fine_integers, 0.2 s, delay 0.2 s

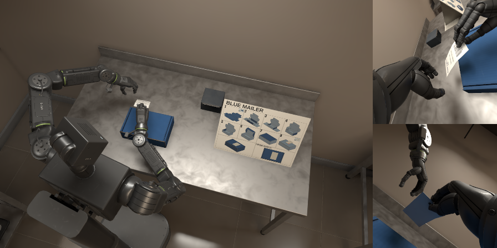R 540 112 173, 81 38 -44, 40 19 90, 0, tips 14 36 104, 20 45 105, 6 42 105, -8 36 47, -18 35 42. L 591 216 176, 0 0 -100, -64 76 0, 36, tips 13 -15 105, 17 -63 105, 3 -64 105, -10 -64 102, -23 -66 92. Base. Camera -109 -468 1444, 45 22 -87, 44 -90 0
53999,11237,17331,12204,19158,11934,0,1361,3563,10399,1974,4466,10454,553,4210,10476,-846,3582,4653,-1828,3508,4225,59094,21585,17625,-10765,29481,58,3559,1269,-1535,10452,1737,-6323,10517,317,-6384,10487,-1045,-6408,10202,-2289,-6579,9193,0,0,0

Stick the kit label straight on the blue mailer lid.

53701,11471,17472,12177,19148,11921,0,1496,5407,9577,1787,3691,10163,386,3045,9785,-891,3530,4705,-1795,3508,4224,58799,21835,17753,-10758,29462,37,3635,1223,-1453,10459,1734,-6343,10519,320,-6359,10491,-1047,-6390,10199,-2290,-6562,9194,-4214,5185,-1858
